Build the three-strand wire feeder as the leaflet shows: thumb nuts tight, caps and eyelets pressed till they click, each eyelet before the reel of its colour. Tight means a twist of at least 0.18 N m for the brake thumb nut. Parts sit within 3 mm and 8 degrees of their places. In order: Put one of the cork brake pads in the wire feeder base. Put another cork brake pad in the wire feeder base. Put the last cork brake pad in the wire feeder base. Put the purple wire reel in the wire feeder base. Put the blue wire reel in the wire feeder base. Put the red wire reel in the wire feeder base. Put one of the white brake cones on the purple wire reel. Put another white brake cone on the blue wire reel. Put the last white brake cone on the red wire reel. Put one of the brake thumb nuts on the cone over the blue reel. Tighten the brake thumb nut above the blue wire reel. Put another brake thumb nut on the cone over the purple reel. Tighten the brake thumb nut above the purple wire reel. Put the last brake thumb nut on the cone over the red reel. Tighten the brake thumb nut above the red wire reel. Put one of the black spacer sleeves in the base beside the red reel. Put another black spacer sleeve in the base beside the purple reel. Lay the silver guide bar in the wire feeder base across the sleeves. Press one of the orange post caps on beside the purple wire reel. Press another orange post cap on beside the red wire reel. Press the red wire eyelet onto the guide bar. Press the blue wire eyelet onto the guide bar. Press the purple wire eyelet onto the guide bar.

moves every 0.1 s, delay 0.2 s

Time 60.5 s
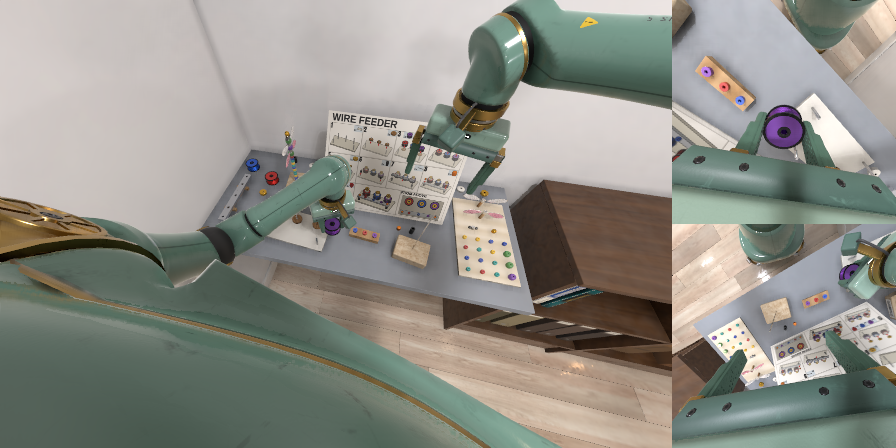C557 R551583327500600500411500546110e594518269 L497643338500600500404500472047e437603300 E527557

L485499514
L491504508
hold
hold
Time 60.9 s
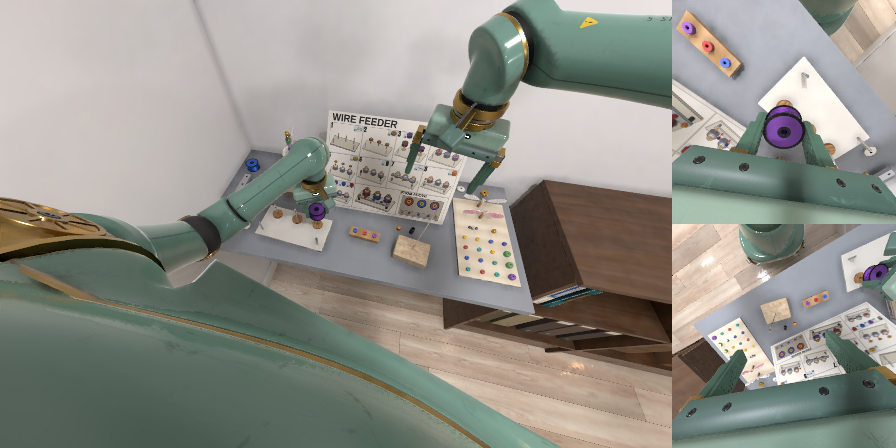C557 R551583327500600500411500546110e595518269 L487640347501600499404500472047e431599303 E527557

hold
L501501499
hold
L501502500
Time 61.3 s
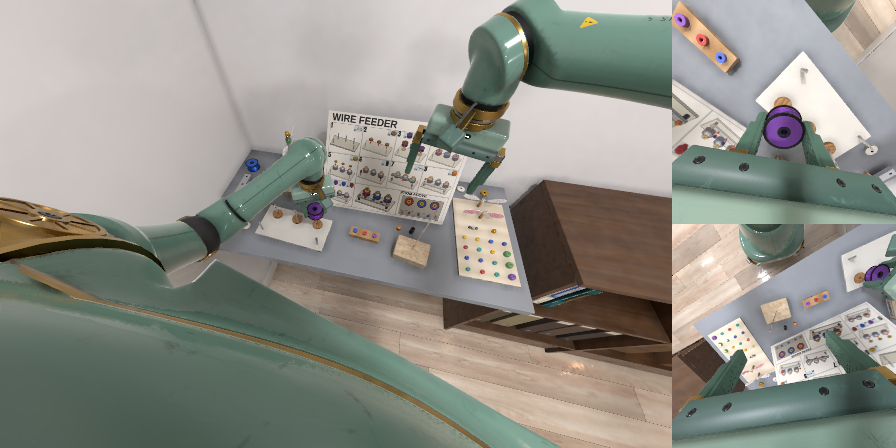C557 R551583327500600500411500546110e594518269 L486641348500600500404500472047e430600303 E527557

L502502500
hold
L500501500e503503497
L500502500
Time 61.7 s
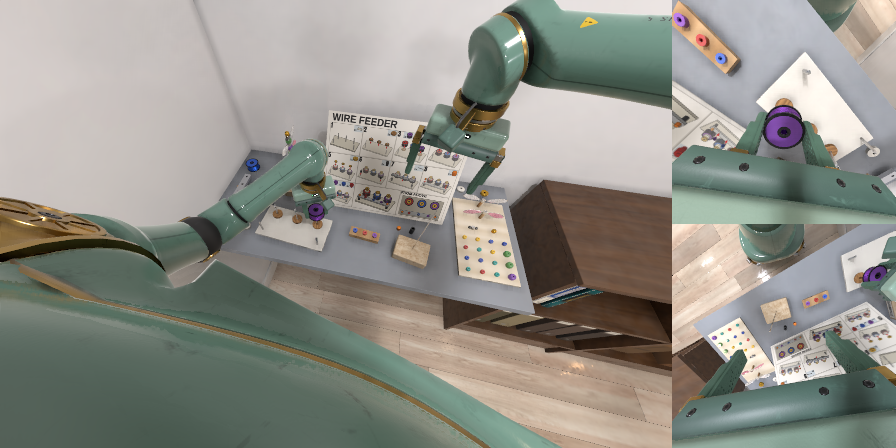C557 R551583327500600500411500546110e594518269 L486642348500600500404500472047e431600303 E527557

L500503499
hold
hold
L500506499
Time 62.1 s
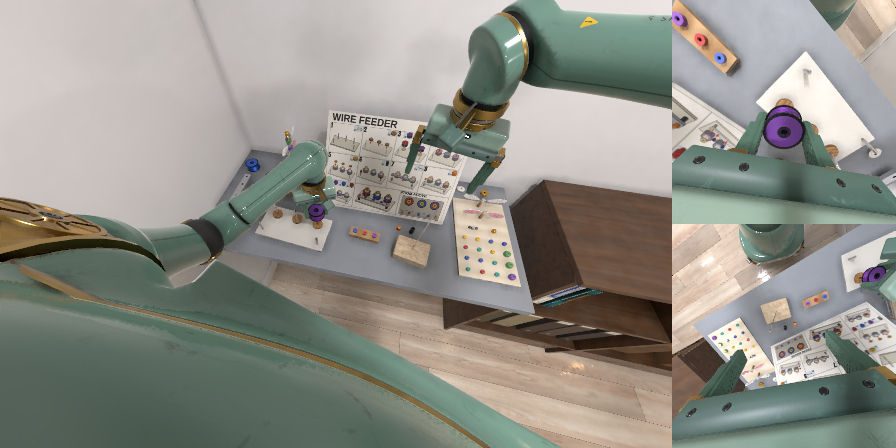C557 R551583327500600500411500546110e594518270 L486643348500600500404500472047e432601302 E527557

L499512499
L500518500
L500522500
L500521500
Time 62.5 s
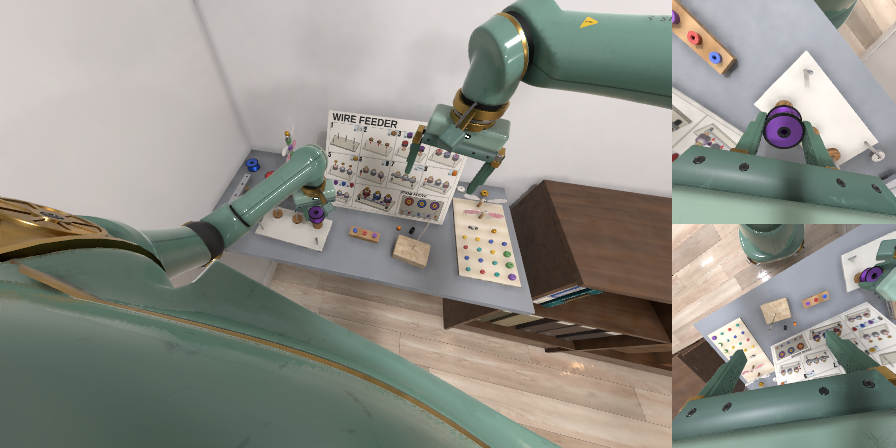C557 R551583327500600500411500546110e594518269 L486647348500600499404500472047e432601301 E527557

L500515500
L500509500
L500505499500500500514
L499502499500500500512
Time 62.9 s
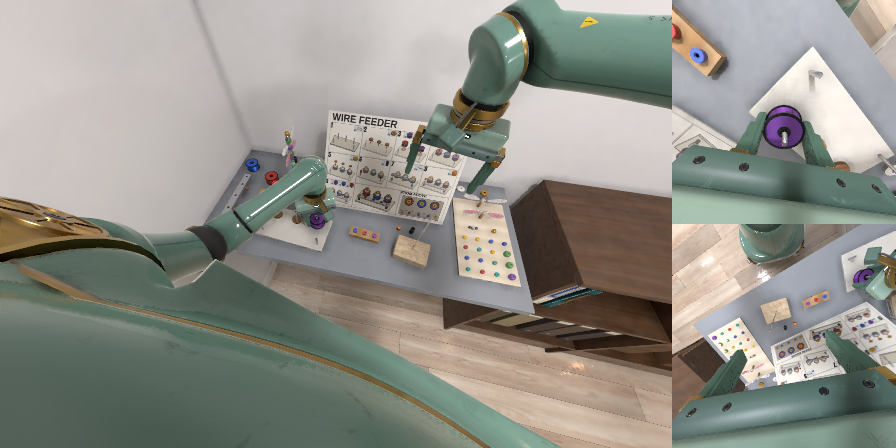C557 R551583327500600500411500546110e594518269 L486655348500600499404500472047e433603299 E527557

L499501499
L500499500
hold
hold
hold
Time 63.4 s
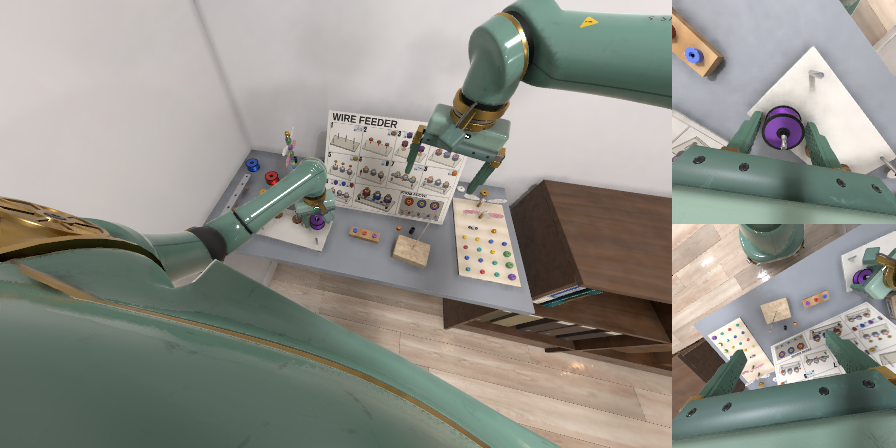C557 R551583327500600500411500546110e594518269 L486656348500600499404500472059e433603299 E527557

L500490499
L500480499
L500473500502499500500
L499469500503499501500
L496464499506497502500
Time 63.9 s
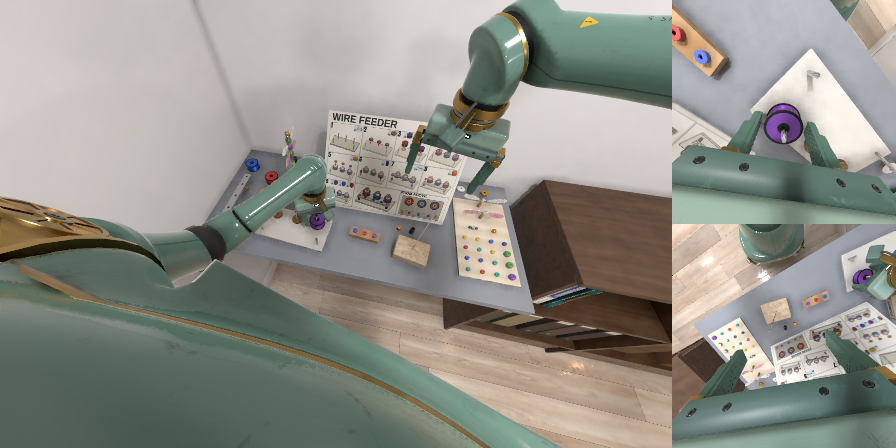C557 R551583327500600500411500546110e594518269 L486652348500600500404500472059e433602299 E527557

L492463497510496504500
L486473493512496505500e485498495
L480487489513497505500
L474503485514497505500
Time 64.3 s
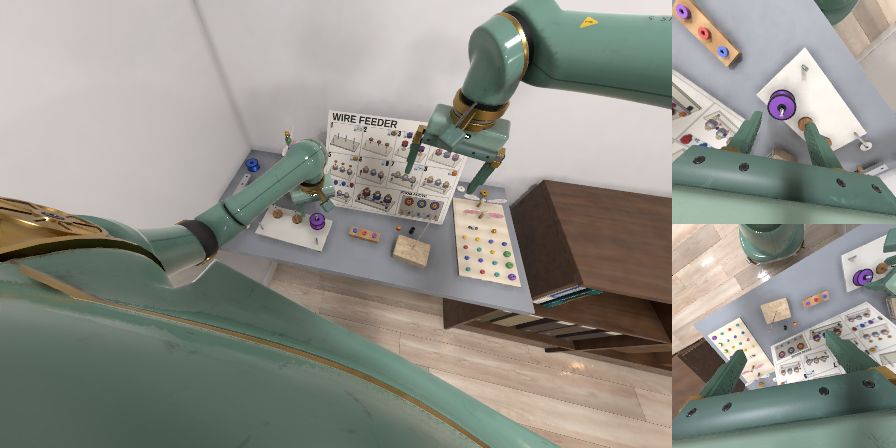C557 R551583327500600500411500546110e594518269 L485637347497599510405501469059e429600301 E527557

L470515482515497506500
L470516482515497506500
L472509483515497506500
L476495487515496507500
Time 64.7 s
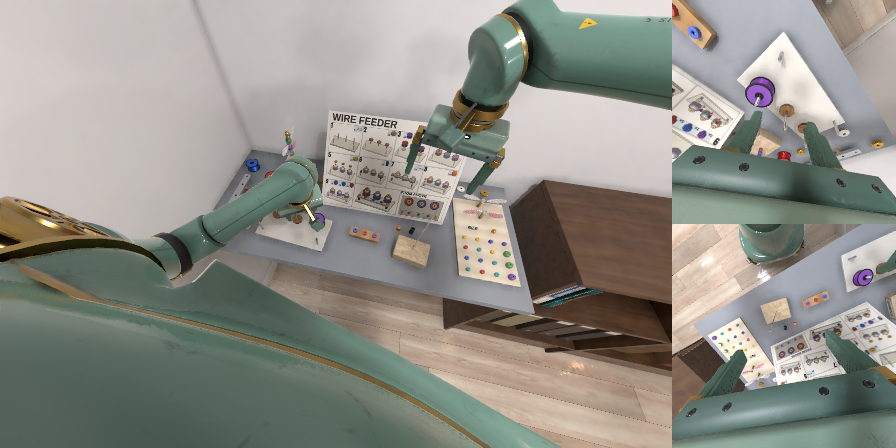C557 R551584327500600500411500546110e594519270 L474637342489595530407501464059e417601292 E527557

L481480492515495507500
L486464497514495506500
L490452501513494506500
L495447505511494506500e540527479
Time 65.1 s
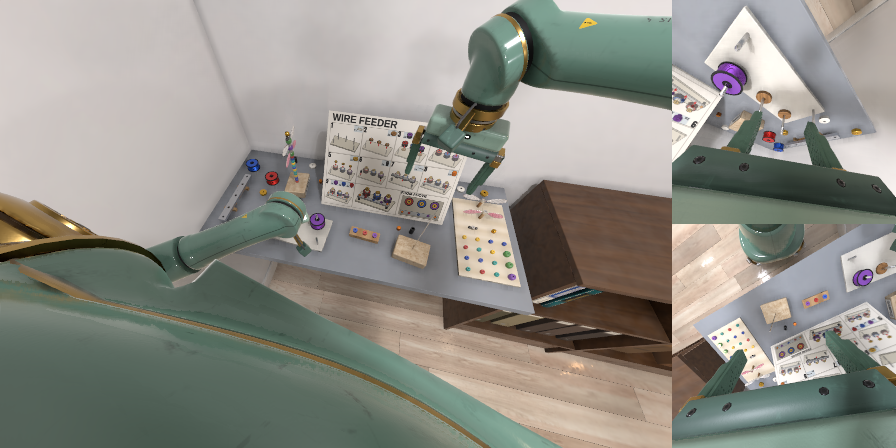C557 R551583327500600500411500546110e595519270 L464635336479584550409501459059e408600284 E527557

L497445508510494507500e558530478
L498445511510492507500e568524485
L498446513509491506500e569514499
L499449517507490505500e567505513
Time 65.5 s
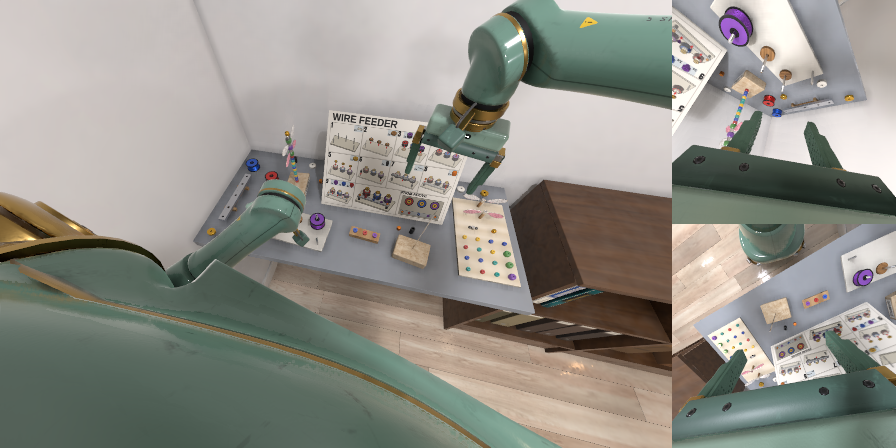C557 R551583327500600500411500546110e594518270 L461613338468572561412501452059e423610275 E527557

L500454522506490505500e560496524
L500465526505490504500e544490528
L499476526504491503500e526489527
L497488521503494503500e509492519
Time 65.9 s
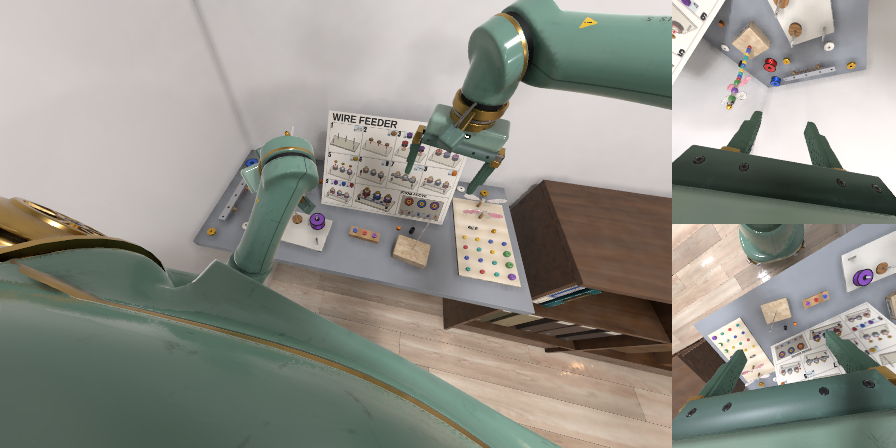C557 R551583327500600500411500546110e594518270 L460592345454563563420501440059e451613279 E527557

L495497514502497502500e498497510
L496500506
L499499502
hold
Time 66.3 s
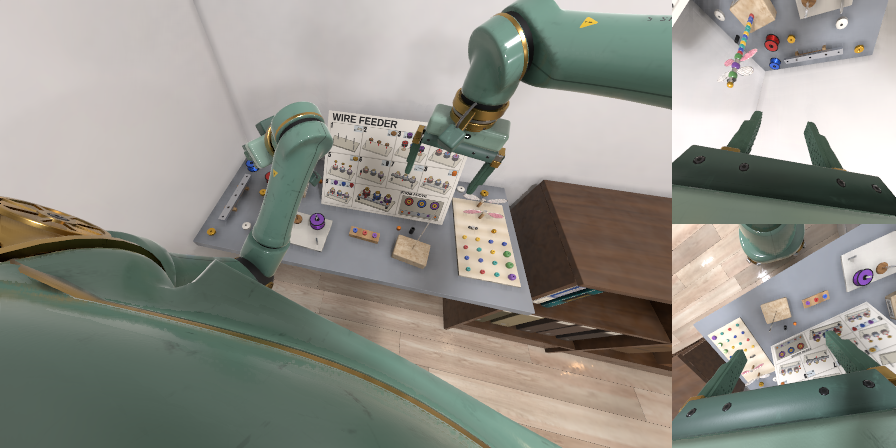C557 R551583327500600500411500546110e594518269 L459586354446558560426501433059e458609287 E527557

hold
hold
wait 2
B503500500
B507500500
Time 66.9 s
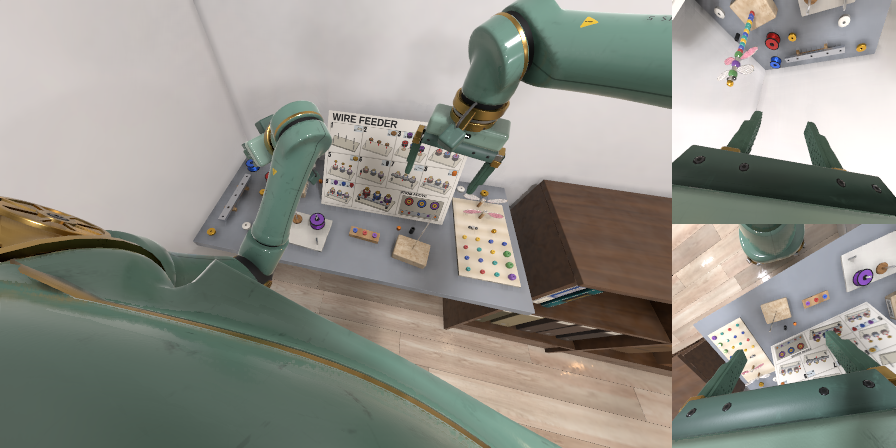C557 R551583327500600500411500546110e594518269 L459586355446558561426501433059e457609287 E527557

B510501500
B513501499
B516501499
B519501499
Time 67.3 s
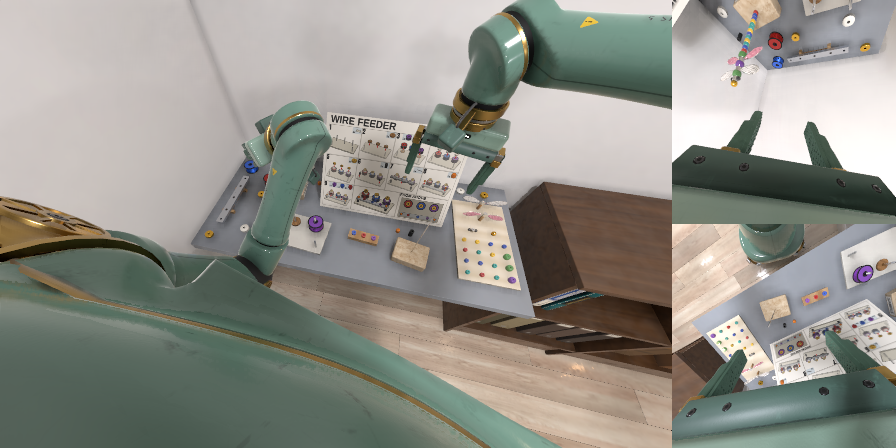C557 R551583327500600500411500546110e594518269 L459586355446558561426501433059e457609287 E527557

B522501499
B524501499
B525501499
B527502499
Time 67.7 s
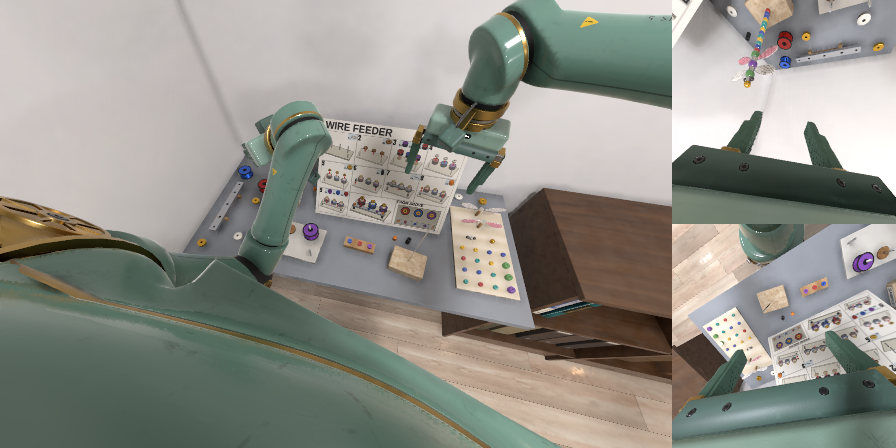C557 R551583327500600500411500546110e594518268 L459586355446558561426501433059e457609286 E527557

B528502499
B528501499
B528501499
B527502499
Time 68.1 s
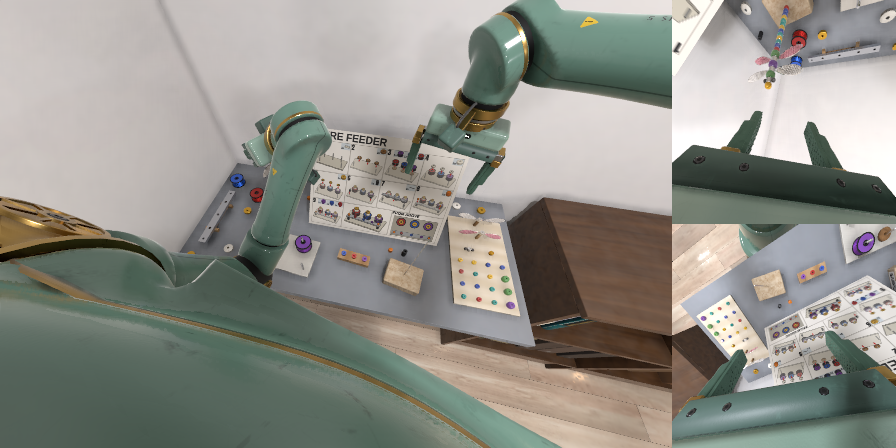C557 R551583327500600500411500546110e594518268 L459586355446558561426501433059e457609286 E527557

B526502498
B524501499
B523501499
B521501499
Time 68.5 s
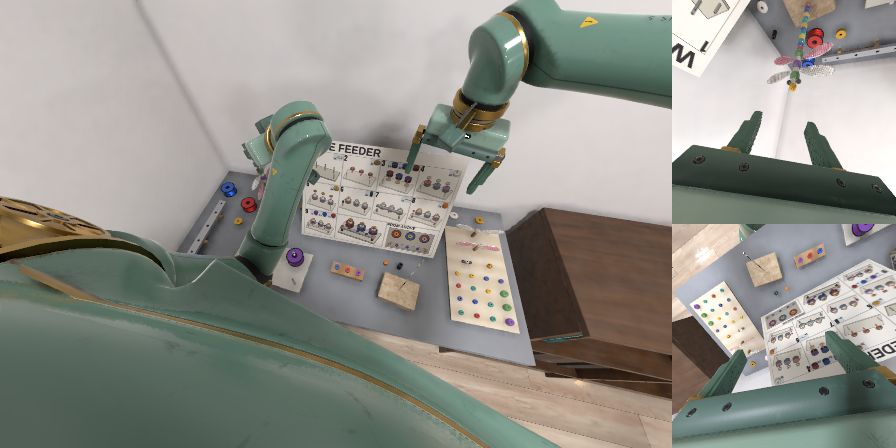C557 R551583327500600500411500546110e594518268 L459586355446558561426501433059e457609286 E527557

B518501499
B515501499
B512501500
B508500500
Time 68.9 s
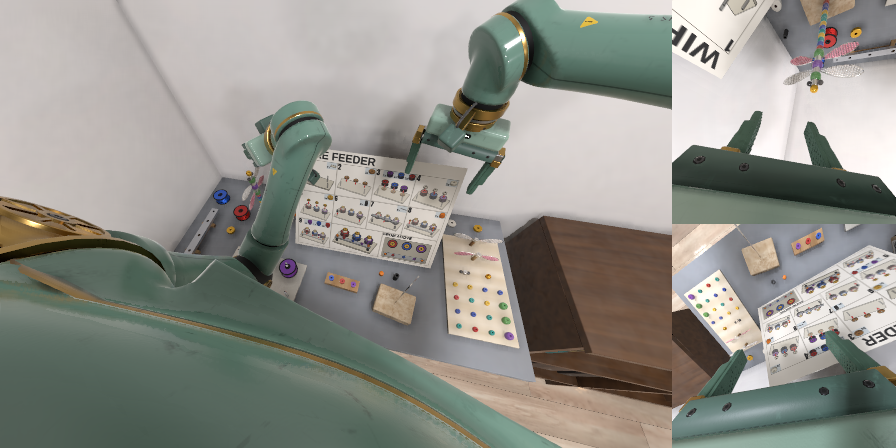C557 R551583327500600500411500546110e594518268 L459586355446558561426501433059e457609286 E527557

B505500500
hold
hold
hold
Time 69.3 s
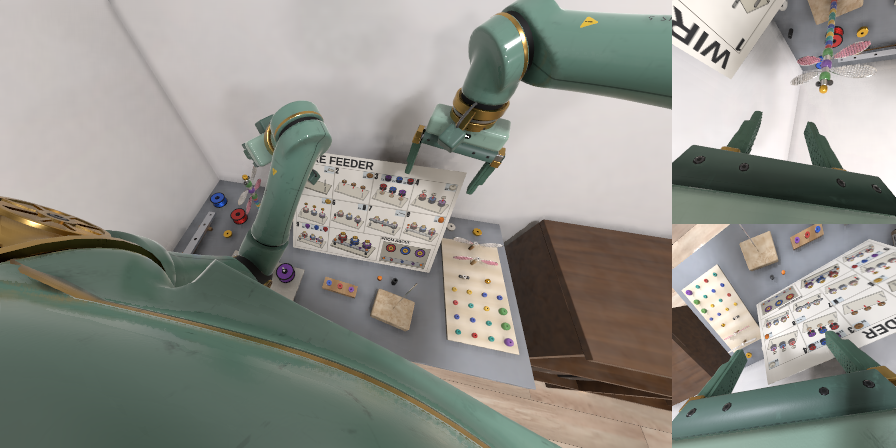C557 R551583327500600500411500546110e594518269 L459586355446558561426501433059e457609287 E527557

hold
hold
L497502502498498498506
L494506506496497496500
L486513514495496496500e505498502
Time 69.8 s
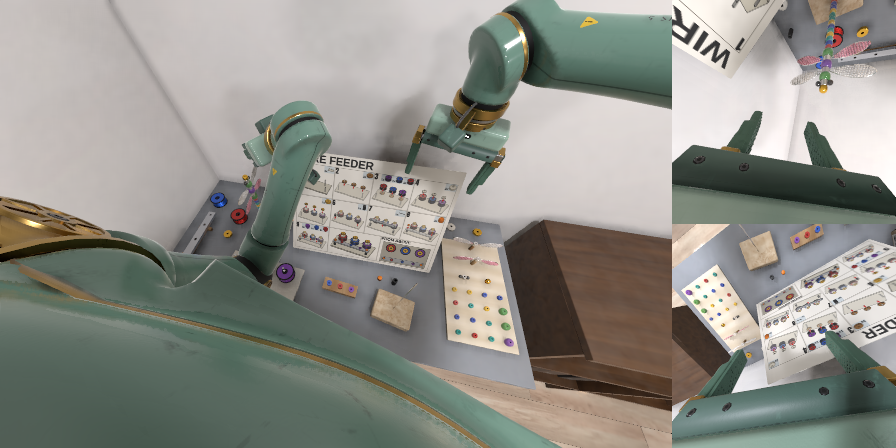C557 R551583327500600500411500546110e594518269 L459586355446558561426501433059e457609287 E527557

L479521522495495496500e501499502
L474525527496495495500e495499506
L471525529496495495500e487498511
L467524527496495494500e481496514
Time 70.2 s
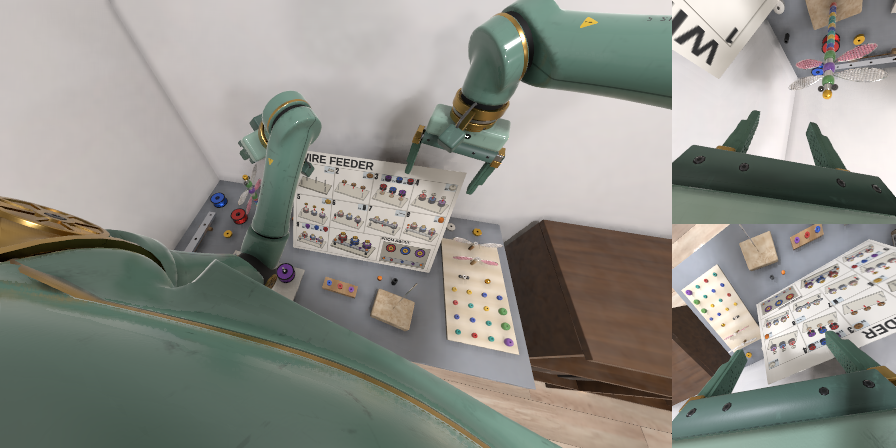C557 R551583327500600500411500546110e594518270 L453592361446565553430500428065e459608289 E527557

L464524525496495494500e478495515
L460524520495495493500e477495513
L456523515494495492500e477495511
L453519507494495491500e478495508
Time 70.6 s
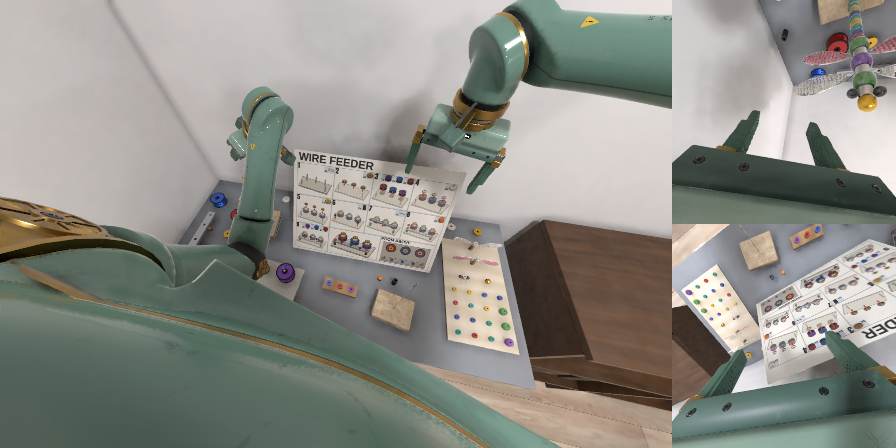C557 R551583327500600500411500546110e594518269 L439602373448573544437501423065e452607294 E527557

L451516500494494491500e479495507
L450513496494494491500
L452512495494495491500
L459511496495497491500
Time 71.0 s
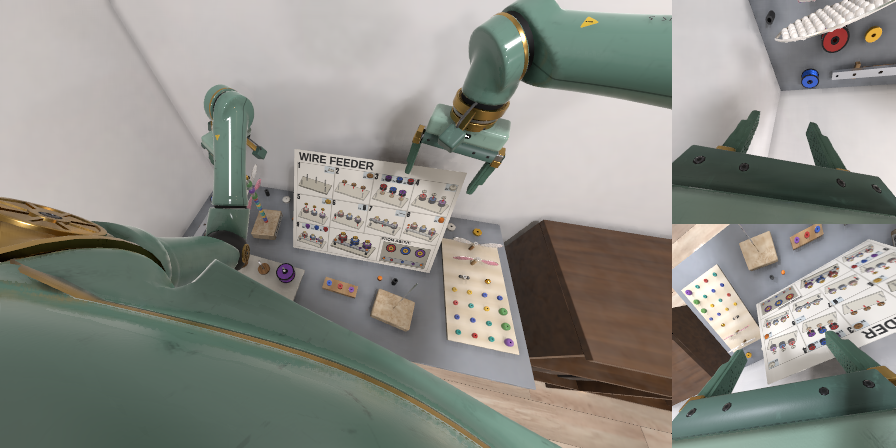C557 R551583327500600500411500546110e594518269 L419612377454583532444501417065e443605298 E527557

L466512498496498492500
L476515499496498493500
L485520499495497493500e487494504
L492530498494496490500e489495504
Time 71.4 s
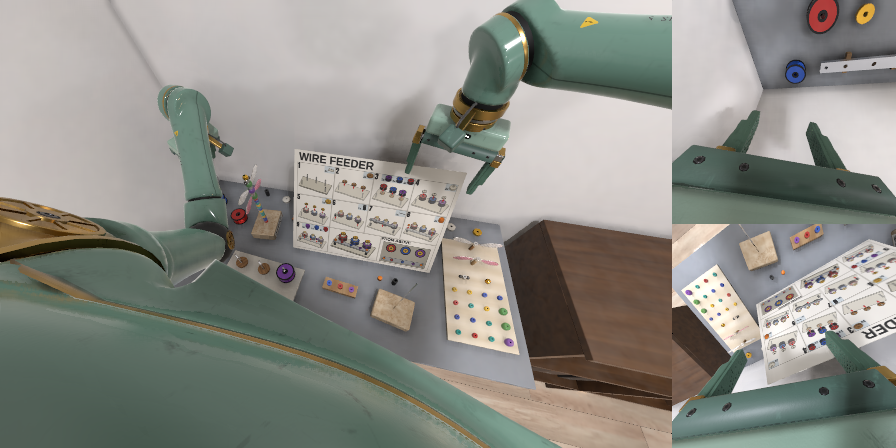C557 R551583327500600500411500546110e595518269 L401617376465591523448501415065e435602301 E527557

L495540497493494487500
L499546497493493486500
L501545498494493486500
L502541498495494487500
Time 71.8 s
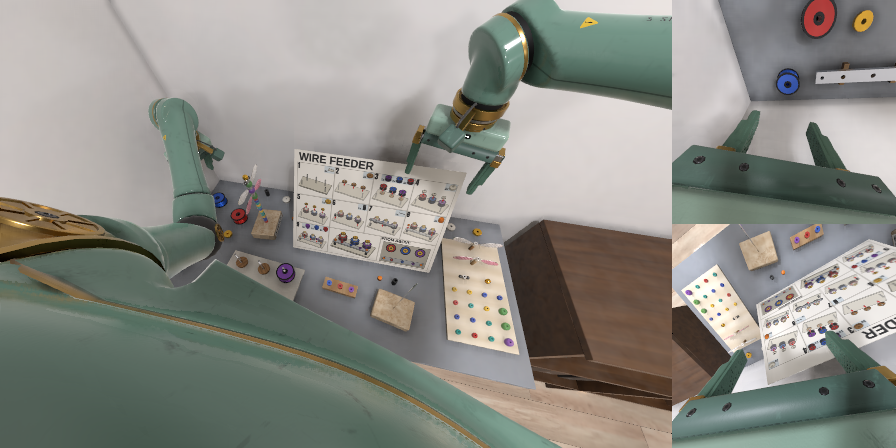C557 R551583327500600500411500546110e594518269 L396630375478597512454500411065e431599304 E527557

L502534498496495490500
L501524499497496493500
L500514500498497495500
L500506500
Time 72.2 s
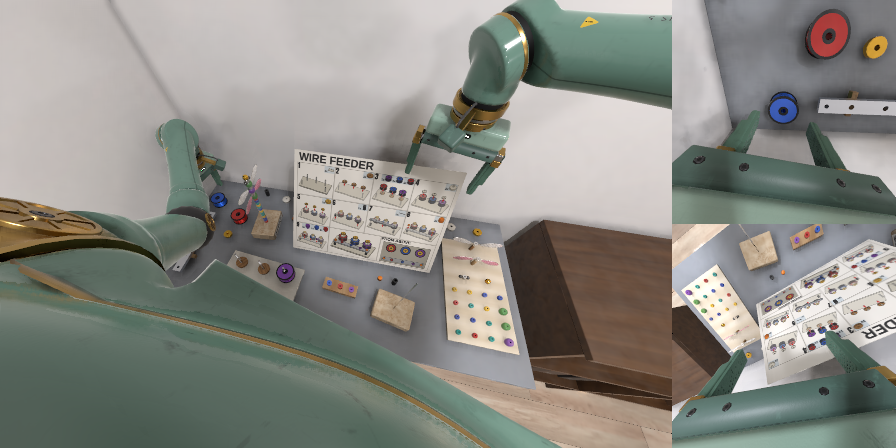C557 R551583327500600500411500546110e595518269 L397648375496600502463500407065e427596307 E527557

L500501500
hold
hold
L500505500
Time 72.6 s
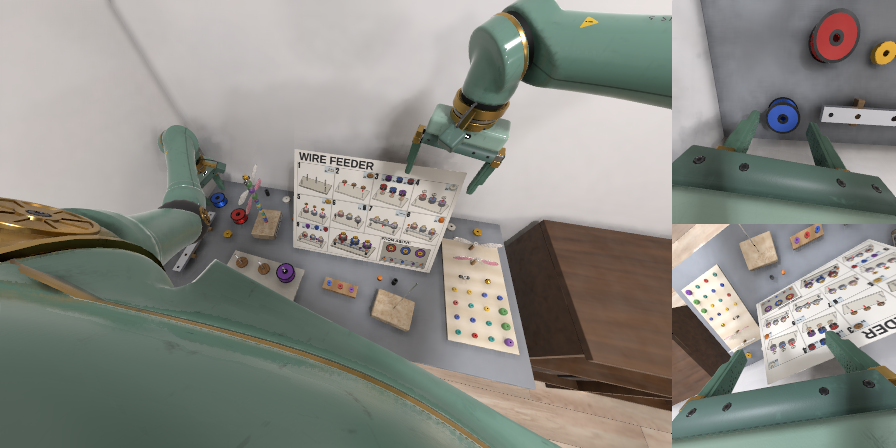C557 R551583327500600500411500546110e595518269 L397652375501600500465500406065e425593309 E527557

L501511501
L501513500
L501513500
L500510499
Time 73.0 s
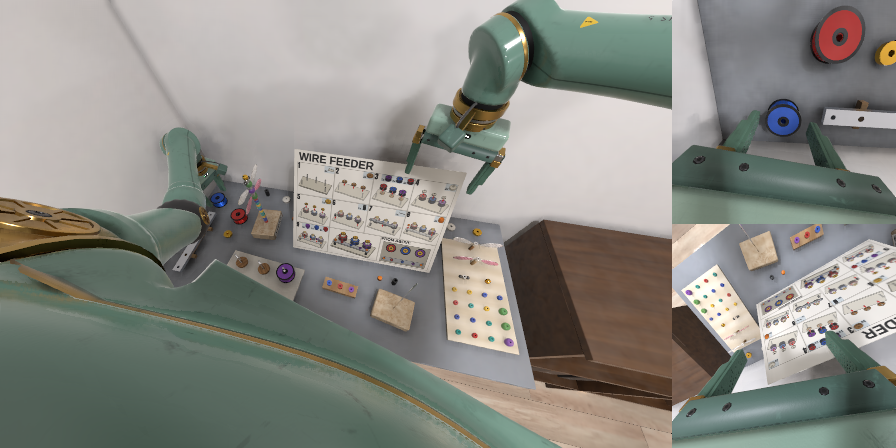C557 R551583327500600500411500546110e594518269 L397655375500600500465500406065e425593309 E527557

L499506500
L499503500
hold
hold
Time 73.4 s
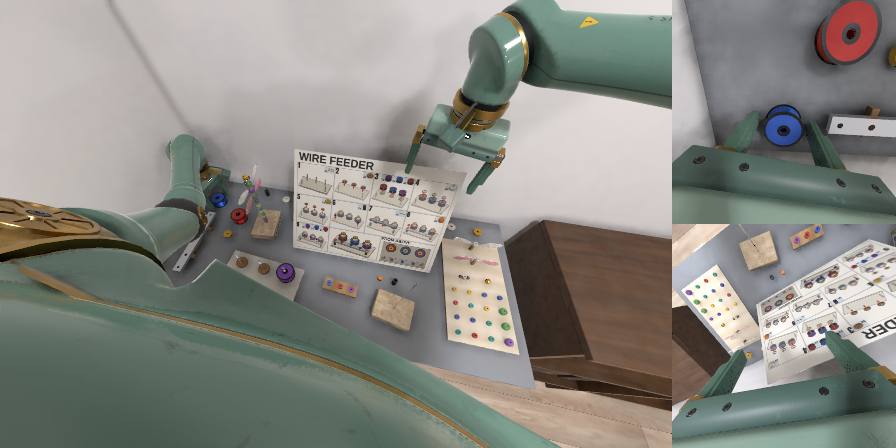C557 R551583327500600500411500546110e594518269 L397660375500600500465500406065e424593309 E527557

L501500499500500500460
L500500499500500500460
L500500499500500500460
L500500499500500500490
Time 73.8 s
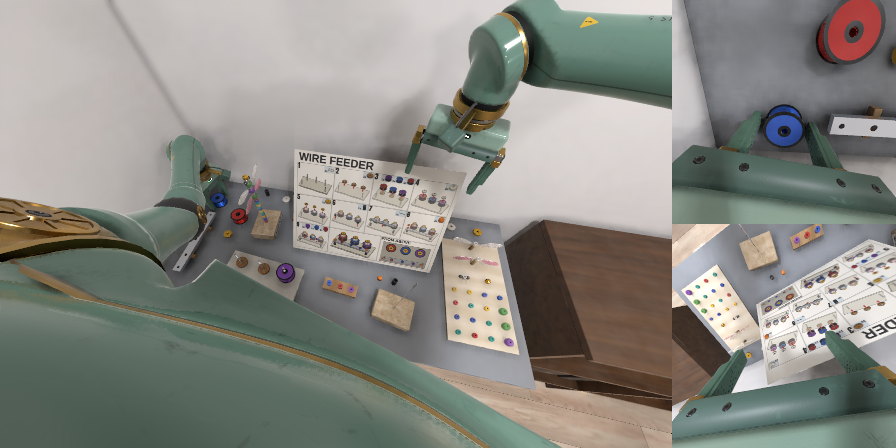C557 R551583327500600500411500546110e594518269 L397660375500600500465500406049e424592309 E527557

L500498500501500500490
L500491500501501501490
L499481500501501503500
L499467500503501507500
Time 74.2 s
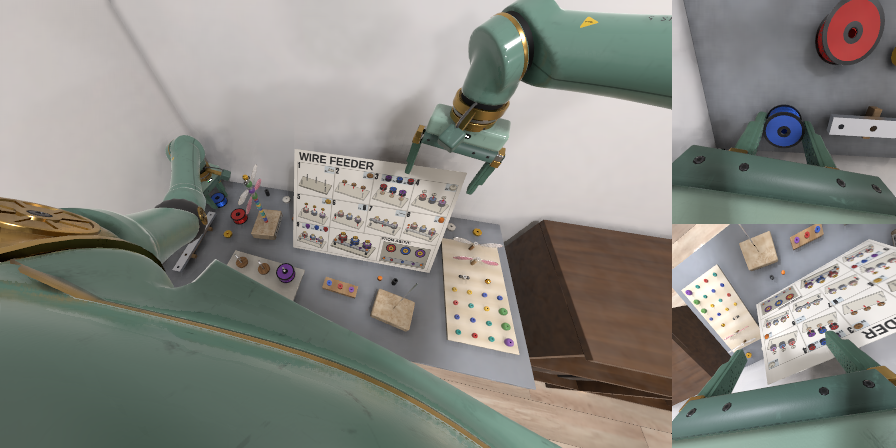C557 R551583327500600500411500546110e595518269 L397659375500600501465501406049e424593309 E527557

L500456500504502511500e512513488
L501448500505503514500
L502446500506504515500
L504445499506503516500
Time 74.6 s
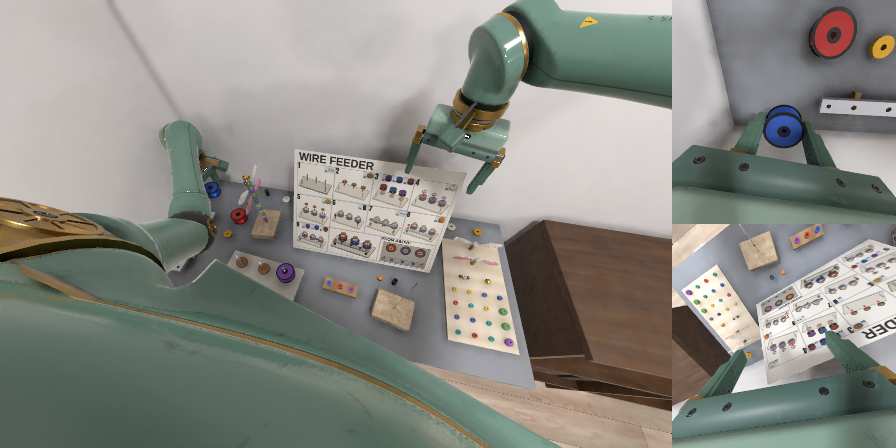C557 R551583327500600500411500546110e594518269 L397644375488599506462501407049e428597305 E527557

L508446497506503516500
L514454495506503514500e516507495
L521463493506503513500e515508492
L529467491506503513500e519508490
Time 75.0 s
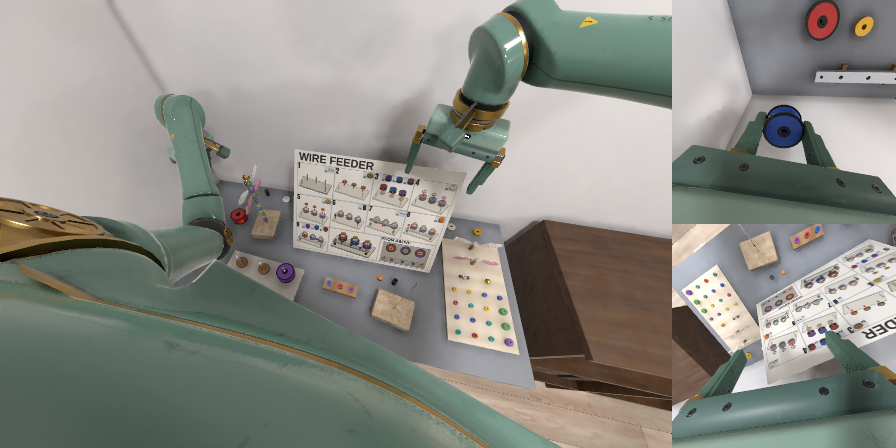C557 R551583327500600500411500546110e594518269 L400621374466592517457501410049e435601302 E527557

L536467490507503513500e522508489
L540467489507503514500e522507489
L541467489507503514500e521506490
L541466489508503514500e519504492
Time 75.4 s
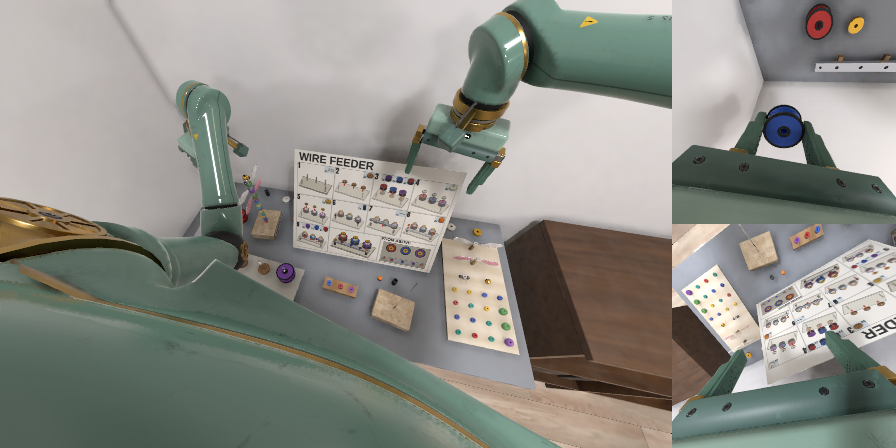C557 R551583327500600500411500546110e594518269 L413606370450582528453502412049e443605298 E527557

L541466488508503514500e518503494
L537470489507503512500e518501496
L532475492506502510500e519499496
L522483495504501507500
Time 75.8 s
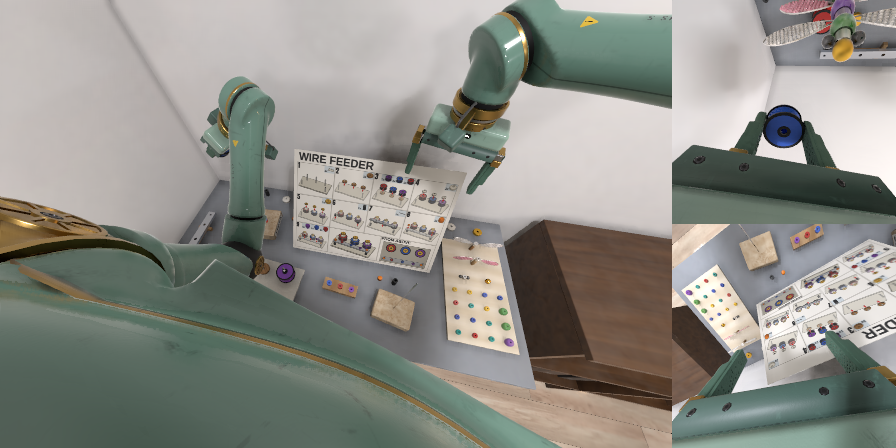C557 R551583327500600500411500546110e594518269 L431592365436566539449501414049e452607294 E527557

L512489497503501504500
L505495498501501502500
hold
hold
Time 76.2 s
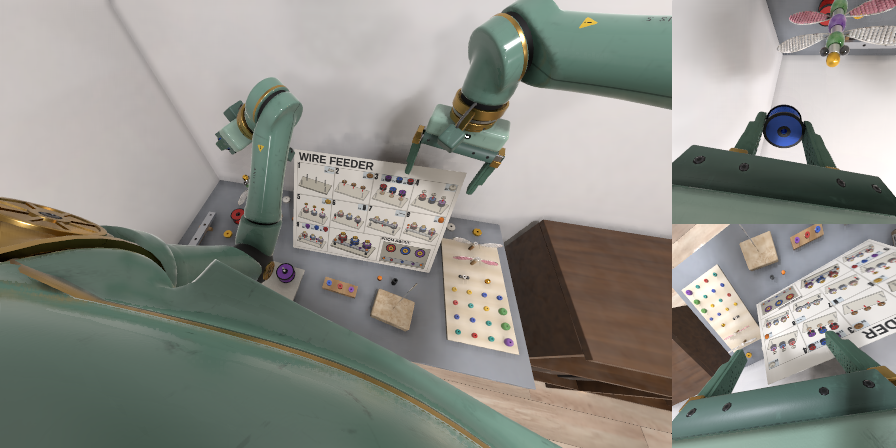C557 R551583327500600500411500546110e594518269 L439586363431558544447502415049e457607293 E527557

hold
hold
L500499500
L501499500
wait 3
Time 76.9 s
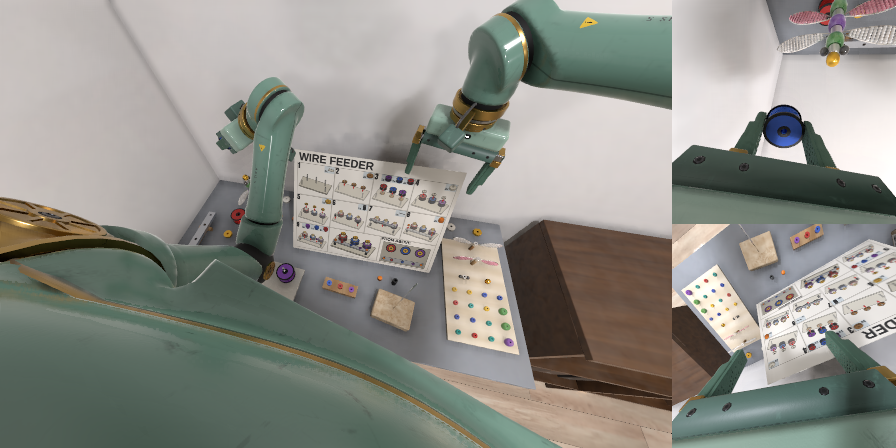C557 R551583327500600500411500546110e594518269 L439586363431558544447501415049e458607293 E527557

B500497500
B498487500
L501499499 B497474500
B496465500
B495463499
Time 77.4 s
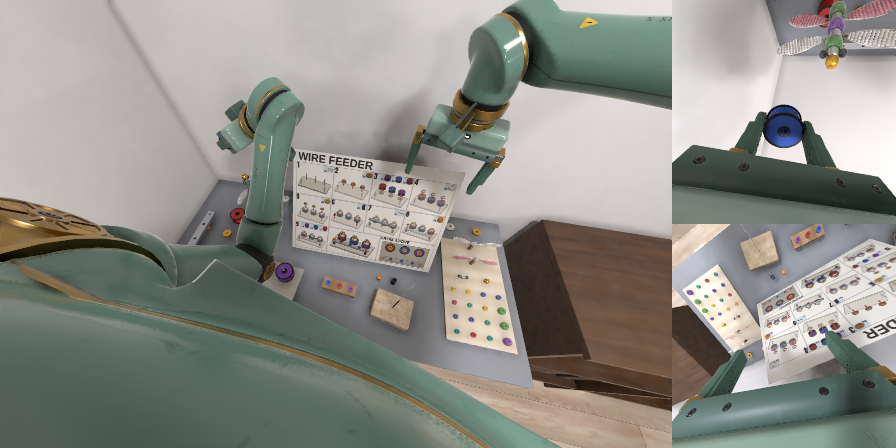C558 R551583327501600500411501546110e596518269 L439587363432558544447501415049e459607292 E527557

B495466499
B497476500
B499489501
hold
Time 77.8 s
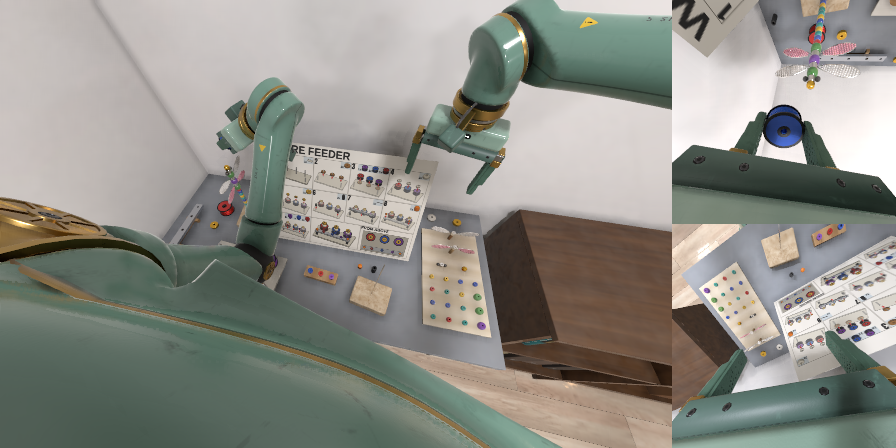C557 R551583327500600500411500546110e594518270 L439586363431558544447501415049e457607293 E527557

hold
hold
hold
hold
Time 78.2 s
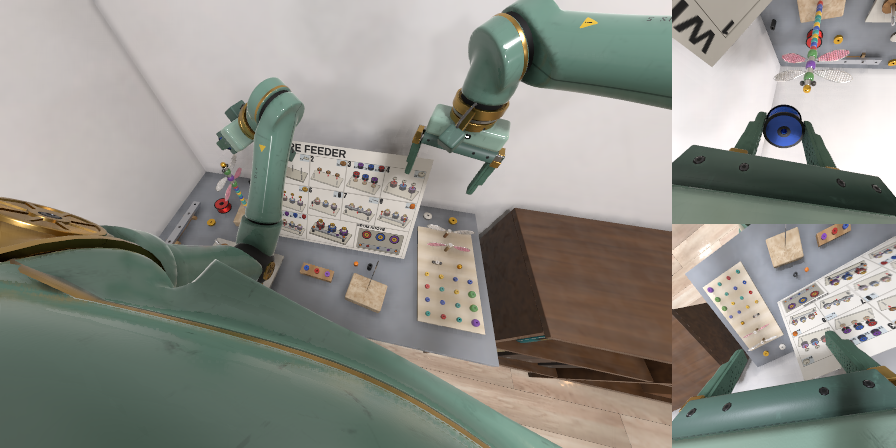C557 R551583327500600500411500546110e595518269 L439586363431558544447501415049e458607292 E527557

hold
hold
hold
hold
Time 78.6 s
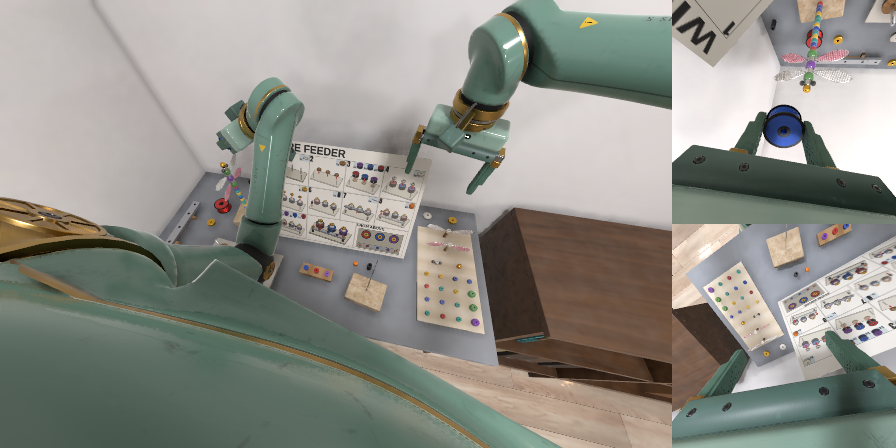C557 R551583327500600500411500546110e594518269 L439586363431558544447501415049e458607293 E527557

L504495497
L507491495e516497499
L503490494
L494491494
